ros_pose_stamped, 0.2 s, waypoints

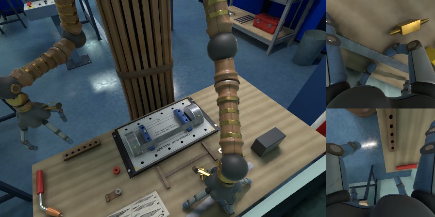R 300 -521 150, 0 0 -100, 76 -64 0, 149, tips 0 -84 179, 144 0 159, 0 85 179, -146 0 158. L 713 154 4, 0 0 -100, -100 -7 0, 44, tips 0 32 163, 144 0 159, 0 -32 163, -146 0 157. Base. Camera 885 -69 813, -65 11 -75, 23 97 -6
right_pose: {position: {x: 0.3002, y: -0.5207, z: 0.1503}, orientation: {x: -0.907, y: -0.422, z: -0.002, w: 0.000}}
right_gripper: {position: 0.1495}
right_thumb: {thumb_x: 0.0000, thumb_y: -0.0844, thumb_z: 0.1790}
right_index: {index_x: 0.1441, index_y: -0.0001, index_z: 0.1594}
right_middle: {middle_x: -0.0002, middle_y: 0.0846, middle_z: 0.1792}
right_ring: {ring_x: -0.1456, ring_y: 0.0001, ring_z: 0.1576}
left_pose: {position: {x: 0.7132, y: 0.1543, z: 0.0039}, orientation: {x: 0.732, y: -0.681, z: 0.000, w: 0.001}}
left_gripper: {position: 0.0442}
left_thumb: {thumb_x: 0.0000, thumb_y: 0.0322, thumb_z: 0.1632}
left_index: {index_x: 0.1444, index_y: 0.0001, index_z: 0.1591}
left_middle: {middle_x: 0.0002, middle_y: -0.0316, middle_z: 0.1630}
left_ring: {ring_x: -0.1462, ring_y: -0.0001, ring_z: 0.1574}
base: {forward: 0.0000, left: 0.0000, turn_left: 0.000}

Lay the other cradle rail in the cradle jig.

right_pose: {position: {x: 0.2999, y: -0.5202, z: 0.1506}, orientation: {x: -0.907, y: -0.422, z: -0.002, w: 0.000}}
right_gripper: {position: 0.1490}
right_thumb: {thumb_x: 0.0000, thumb_y: -0.0840, thumb_z: 0.1790}
right_index: {index_x: 0.1466, index_y: -0.0001, index_z: 0.1572}
right_middle: {middle_x: -0.0002, middle_y: 0.0850, middle_z: 0.1792}
right_ring: {ring_x: -0.1449, ring_y: 0.0001, ring_z: 0.1584}
left_pose: {position: {x: 0.7134, y: 0.1534, z: 0.0020}, orientation: {x: 0.729, y: -0.684, z: 0.001, w: 0.002}}
left_gripper: {position: 0.0438}
left_thumb: {thumb_x: 0.0000, thumb_y: 0.0322, thumb_z: 0.1631}
left_index: {index_x: 0.1460, index_y: 0.0004, index_z: 0.1577}
left_middle: {middle_x: 0.0002, middle_y: -0.0313, middle_z: 0.1630}
left_ring: {ring_x: -0.1462, ring_y: -0.0001, ring_z: 0.1575}
base: {forward: 0.0000, left: 0.0000, turn_left: -0.001}
